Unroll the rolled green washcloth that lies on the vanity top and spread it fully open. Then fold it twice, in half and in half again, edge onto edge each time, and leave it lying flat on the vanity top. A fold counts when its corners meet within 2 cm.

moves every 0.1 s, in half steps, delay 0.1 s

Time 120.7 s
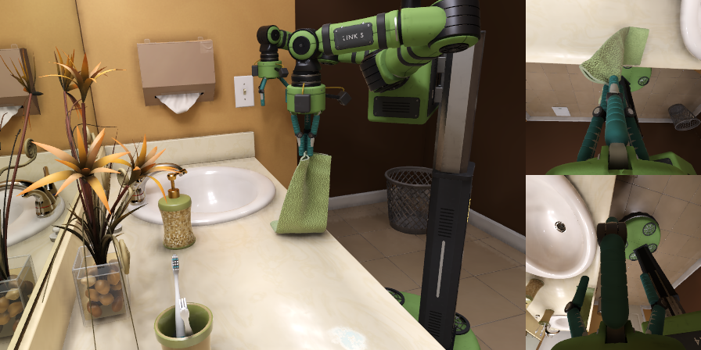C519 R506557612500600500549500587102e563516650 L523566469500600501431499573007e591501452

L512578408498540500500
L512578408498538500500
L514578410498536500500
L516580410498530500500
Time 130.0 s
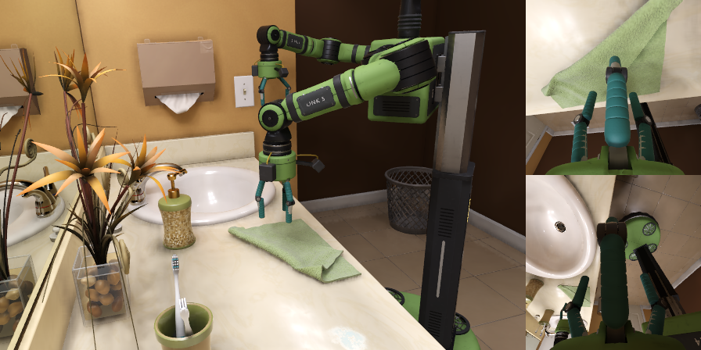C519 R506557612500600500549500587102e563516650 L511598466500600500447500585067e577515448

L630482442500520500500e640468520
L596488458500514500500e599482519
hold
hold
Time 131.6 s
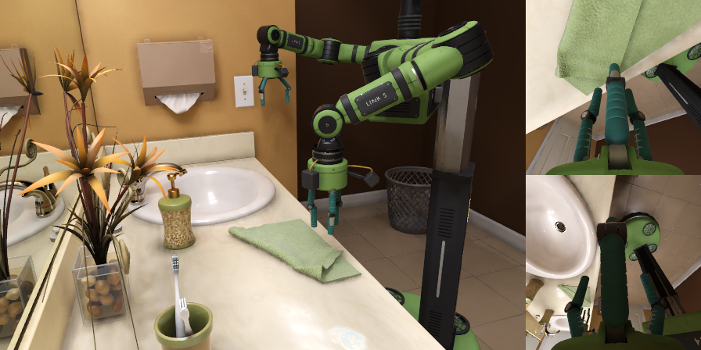C519 R506557612500600500549500587102e563516650 L532601455500600500487500599040e594512450

L506532487500550500500
L504532487500550500496
L504536489500542500500
L503542491500534500500
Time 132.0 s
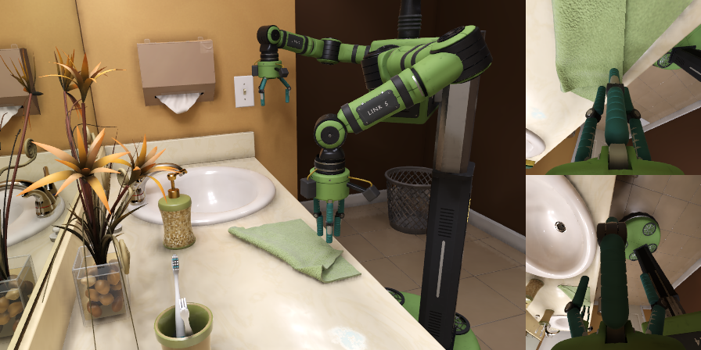C519 R506557612500600500549500587102e563516650 L533607453500600501518499598028e593514449

L501548494
L501552496498510500495
L502540498498502500500
L500524500500498500496
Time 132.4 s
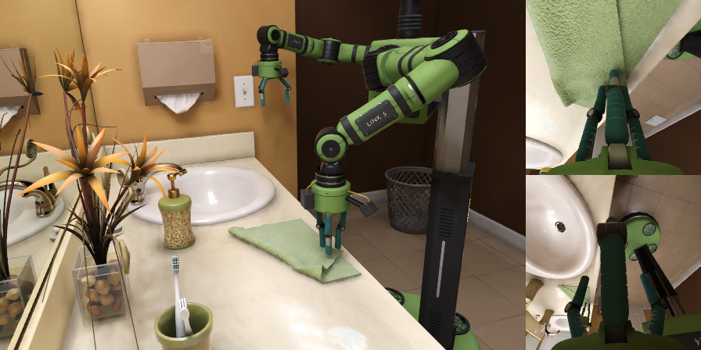C519 R506557612500600500549500587102e563516650 L533614452500600500529500596023e589516449

L500510500500496500500
L502506500500496500494e502510500
L502508500500496500500
L500506500500494500495
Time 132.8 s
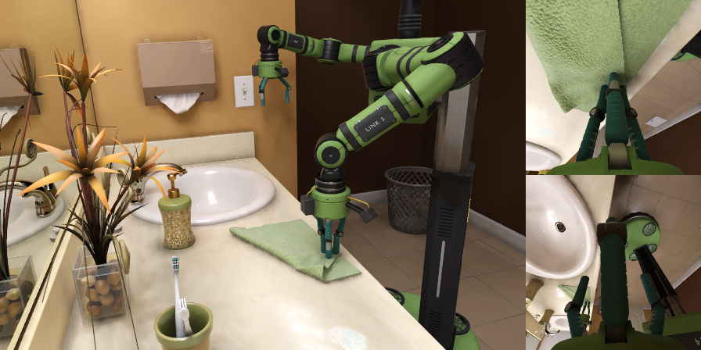C519 R506557613500600500549500587102e563516650 L533615452500600500528500596015e590517448

hold
L500506500500494500495
hold
L502508498500494500500
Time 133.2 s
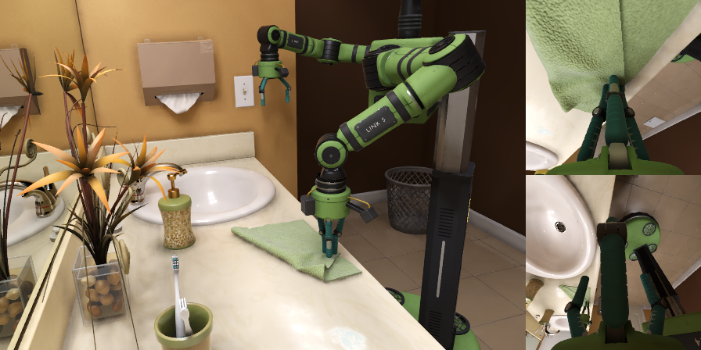C519 R506557613500600500549500587102e563516650 L533616452500600500526500597007e590517448

hold
L502508498500494500500
L500508498500494498500
hold
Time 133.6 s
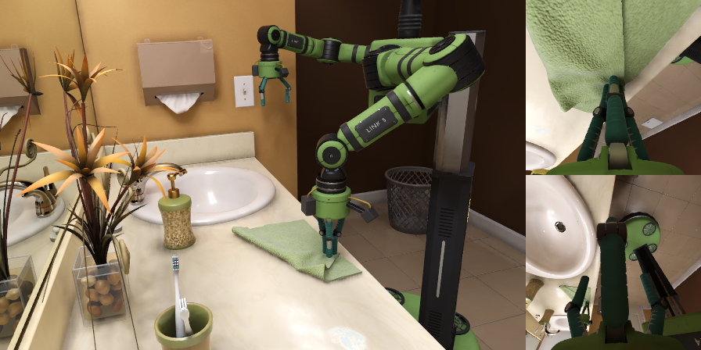C519 R506557613500600500549500587102e563516650 L533616452499600500523500597007e590517448

hold
hold
L502508498502498500500
hold
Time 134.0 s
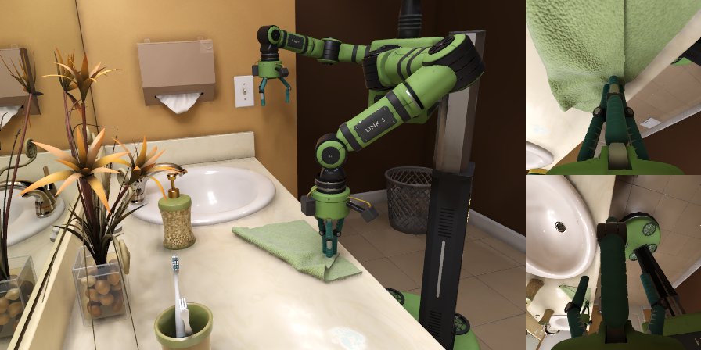C519 R506557613500600500549500587102e563516650 L533616452500600500522500598007e590518448

hold
hold
L485472484500504500500
L470440471500508500500
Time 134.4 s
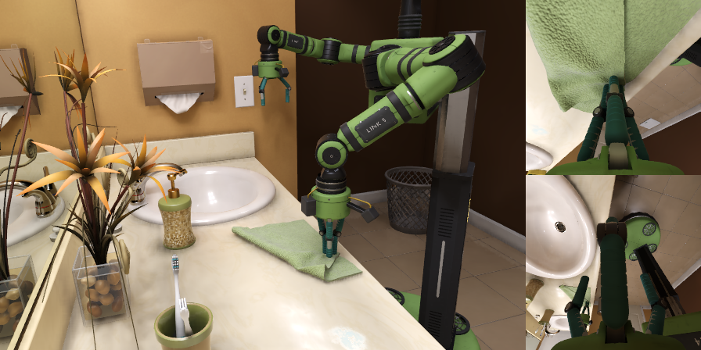C519 R506557613500600500549500587102e563516650 L533615452500600501522500598006e590517448

L448412450500506500500e492480501
L439408446500498500500e482486499
L451432456e484494499
L469460475
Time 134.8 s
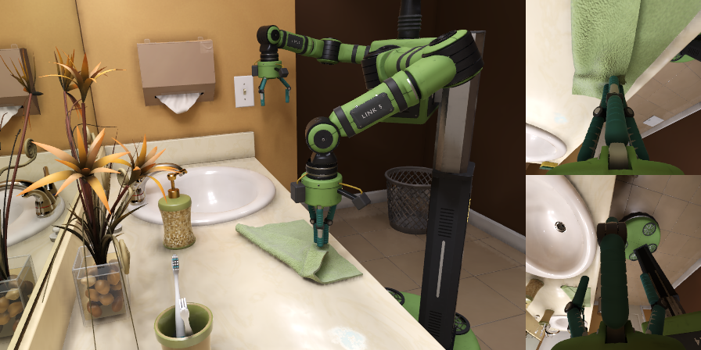C519 R506557612500600500549500587102e563516650 L526604445500600500524500597006e589515449

hold
hold
hold
hold
L476494478500494500500
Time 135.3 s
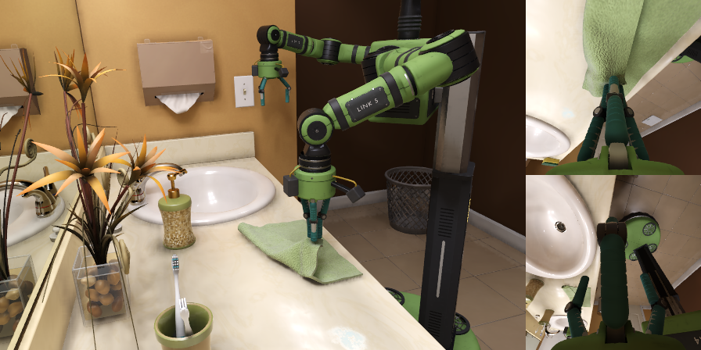C519 R506557612500600500549500587102e563516650 L524601443500600500522500597006e587515449

L449488454500488500500
L425490434500484500500
L415500426500482500500
L415518426500482500500
